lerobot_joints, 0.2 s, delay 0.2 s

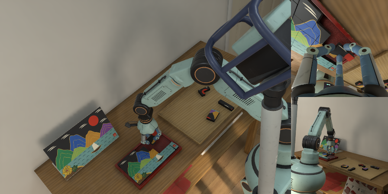R joints -30 39 92 -6 43 109, 455 278 56, 0 0 -100, 26 -97 0, 26, tips 0 -22 146, 18 10 146, -17 10 147. Torso joints 278. Base. Camera -226 748 1221, 56 -40 -73, -69 -71 -13
{"j1.pos": -30.3, "j2.pos": 39.0, "j3.pos": 92.0, "j4.pos": -5.7, "j5.pos": 42.7, "j6.pos": 109.4, "grip.pos": 18, "thumb_x.pos": 0.0, "thumb_y.pos": -21.9, "thumb_z.pos": 146.4, "index_x.pos": 18.1, "index_y.pos": 10.2, "index_z.pos": 146.5, "middle_x.pos": -17.2, "middle_y.pos": 9.6, "middle_z.pos": 146.9, "t1.pos": 277.5, "forward.pos": 0.0, "left.pos": 0.0, "turn_left.pos": 0.0}

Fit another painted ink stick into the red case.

{"j1.pos": -30.5, "j2.pos": 39.8, "j3.pos": 91.6, "j4.pos": -5.5, "j5.pos": 42.0, "j6.pos": 109.5, "grip.pos": 8, "thumb_x.pos": 0.0, "thumb_y.pos": -19.3, "thumb_z.pos": 145.5, "index_x.pos": 14.7, "index_y.pos": 7.8, "index_z.pos": 145.2, "middle_x.pos": -13.6, "middle_y.pos": 7.9, "middle_z.pos": 145.3, "t1.pos": 277.6, "forward.pos": 0.0, "left.pos": -0.2, "turn_left.pos": 0.0}
